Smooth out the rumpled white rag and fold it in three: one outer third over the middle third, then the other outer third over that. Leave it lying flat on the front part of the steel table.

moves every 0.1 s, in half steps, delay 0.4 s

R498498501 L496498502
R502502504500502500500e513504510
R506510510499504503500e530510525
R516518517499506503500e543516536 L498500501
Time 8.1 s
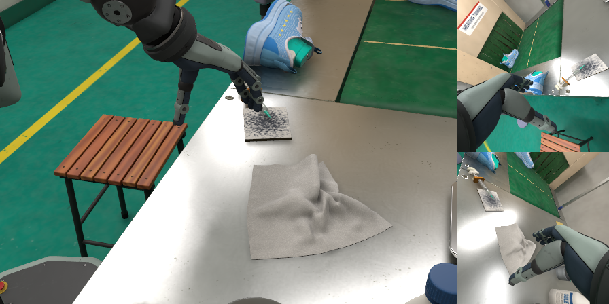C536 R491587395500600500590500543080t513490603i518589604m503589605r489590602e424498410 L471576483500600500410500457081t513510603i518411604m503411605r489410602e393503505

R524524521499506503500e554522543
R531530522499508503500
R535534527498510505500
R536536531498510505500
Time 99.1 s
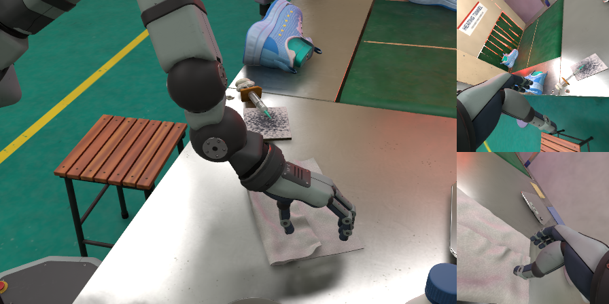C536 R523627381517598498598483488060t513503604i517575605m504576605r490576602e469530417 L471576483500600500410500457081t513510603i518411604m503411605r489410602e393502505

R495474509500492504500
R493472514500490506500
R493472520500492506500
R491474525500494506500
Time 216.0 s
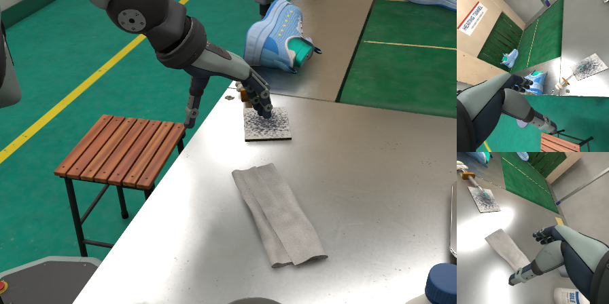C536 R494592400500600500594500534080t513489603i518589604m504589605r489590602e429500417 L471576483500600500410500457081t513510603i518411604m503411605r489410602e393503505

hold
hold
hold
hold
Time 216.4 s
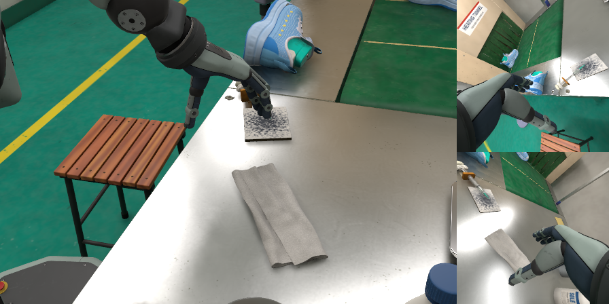C536 R494592400500600500594500534080t513489603i518589604m504589605r489590602e429500417 L471576483500600500410500457081t513510603i518411604m503411605r489410602e393503505

done
